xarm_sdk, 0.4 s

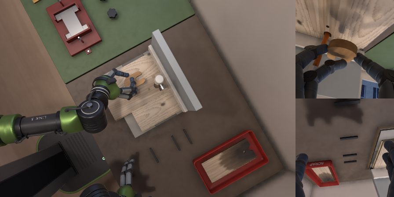R 432 -198 976, 34 2 -94, 4 100 4, 126, tips 0 -75 145, 12 74 146, -12 74 146. L 589 128 956, 66 -4 -75, -10 98 -14, 26, tips 0 24 145, 12 -35 146, -12 -3 139. Base. Camera 586 7 1708, 3 4 -100, 85 -52 1
right.set_servo_cartesian([432.0, -197.5, 975.6, 177.6, 20.0, 176.6])
right.set_gripper_position(850)
right.move_thumb(0.0, -74.5, 145.1)
right.move_index(11.5, 73.6, 146.2)
right.move_middle(-11.5, 74.0, 146.2)
left.set_servo_cartesian([588.5, 128.3, 956.3, -169.2, 40.3, -167.0])
left.set_gripper_position(176)
left.move_thumb(0.0, 24.3, 144.8)
left.move_index(11.5, -34.8, 146.2)
left.move_middle(-11.5, -2.9, 139.4)
base.move(0.0, 0.0, 0.0)

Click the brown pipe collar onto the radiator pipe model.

right.set_servo_cartesian([427.8, -226.5, 983.3, 178.1, 20.3, 176.6])
right.set_gripper_position(847)
right.move_thumb(0.0, -74.8, 145.2)
right.move_index(11.5, 73.9, 146.2)
right.move_middle(-11.5, 73.9, 146.3)
left.set_servo_cartesian([598.8, 78.1, 935.5, -168.8, 39.9, -166.7])
left.set_gripper_position(74)
left.move_thumb(0.0, 1.1, 136.2)
left.move_index(11.5, 5.0, 130.0)
left.move_middle(-11.5, -2.8, 139.4)
base.move(0.0, 0.1, 0.0)
